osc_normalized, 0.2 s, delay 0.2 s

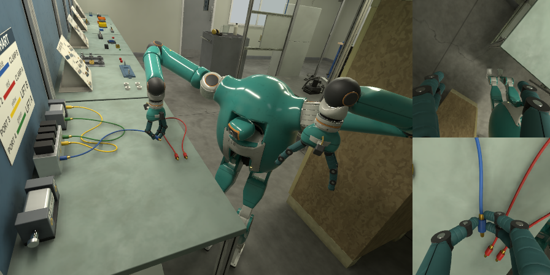R 319 -350 61, 0 0 -100, -99 17 0, 8, tips 0 -12 145, 12 11 146, -12 14 146. L 398 269 244, 0 0 -100, 0 -100 0, 126, tips 0 75 145, 12 -74 147, -12 -74 147. Base. Camera 983 238 629, -76 -38 -53, -51 85 12

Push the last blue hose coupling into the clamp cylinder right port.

[0.133, 0.006, 0.057, 0.002, -0.001, -0.393, 1.00, 0.000, 0.000, 0.000, 0.000, 0.000, 0.000, 0.000, 0.000, 0.000, 0.000, 0.000, 0.000, 0.000, 0.000, 0.000, -1.00, 0.000, 0.000, 0.000, 0.000, 0.000, 0.000, 0.000, 0.000, 0.000, 0.000, 0.000, 0.000]
